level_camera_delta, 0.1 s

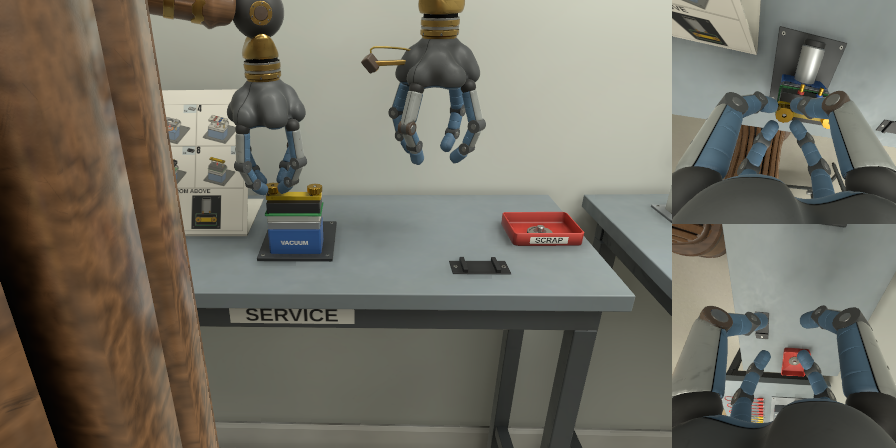R 160 264 856, 0 100 0, 67 0 74, 70, tips 0 -45 179, 44 0 179, 0 45 179, -45 0 179. L -122 324 870, 0 100 0, 59 -1 81, 33, tips 0 26 178, 26 0 178, -1 -26 178, -26 0 178. Base. Camera 465, -1 43 90, 100 2 0

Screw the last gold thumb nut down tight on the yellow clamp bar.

R500500500500500500499t500500500i499500500m500500500r500501500 L500500500500452500507t500503500i503500500m501497501r497500500 B500500500
